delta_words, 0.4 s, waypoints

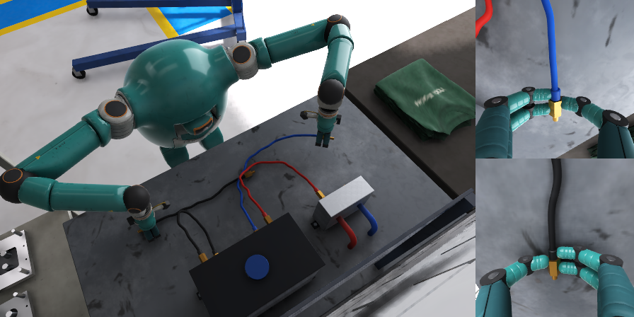R -342 995 346, -15 99 1, 52 9 -85, 10, tips 0 -16 129, 12 10 130, -12 12 129. L 250 922 627, 9 100 0, 31 -3 95, 10, tips 0 15 129, 12 -11 130, -12 -12 130. Base. Camera 998, -4 86 52, 100 5 0

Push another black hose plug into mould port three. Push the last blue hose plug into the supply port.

R down 1 tipaway 0 close 10t500516491i500486491m500487493 L left 4 down 4 near 69 tipnear 2 cw 25 tipleft 1 close 10t500484489i500512493m500514492
